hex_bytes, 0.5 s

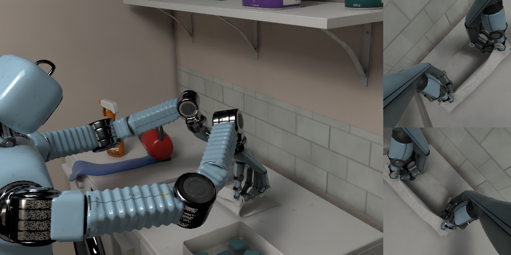R 106 632 1149, -39 88 -29, 70 48 52, 1, tips 16 77 127, 25 94 127, 7 96 127, -11 91 122, -28 93 106. L 25 633 1301, -45 88 -17, -83 -48 -30, 1, tips 16 -77 127, 25 -94 127, 6 -95 127, -11 -90 122, -28 -93 106. Camera 695, -2 34 94, 100 6 0

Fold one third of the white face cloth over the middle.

80184D8238528067FCFFF8008008008008008008008008008008008008008008007EA7B781479F7F37FCFFF800800800800800800800800800800800800800800800
